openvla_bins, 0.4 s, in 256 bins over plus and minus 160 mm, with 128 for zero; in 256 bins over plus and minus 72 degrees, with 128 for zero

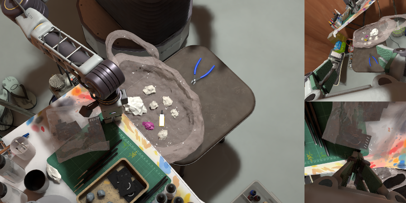R -119 44 1071, -2 42 91, -29 -87 40, 0. L 240 -395 1190, -23 96 13, -78 -27 57, 112. Camera 1698, 1 -41 -91

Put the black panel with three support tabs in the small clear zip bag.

132 128 132 128 128 128 0 128 128 128 128 128 128 255
